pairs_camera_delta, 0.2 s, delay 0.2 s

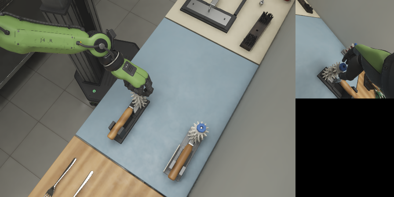R -34 -32 832, 2 52 85, 94 28 -19, 39, tips 15 20 124, 24 73 125, 6 73 125, -10 40 65. Base. Camera 916, -1 -36 -93

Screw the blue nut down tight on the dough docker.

position x=+1 y=-1 z=+1 rotation rx=-4.6 ry=-11.3 rz=-24.5 grip=-14 thumb thumb_x=+0 thumb_y=+8 thumb_z=+0 index index_x=+0 index_y=-7 index_z=+0 middle middle_x=+1 middle_y=-7 middle_z=+0 ring ring_x=+0 ring_y=+0 ring_z=+0 | base forward=+0 left=+0 turn_left=+0.0
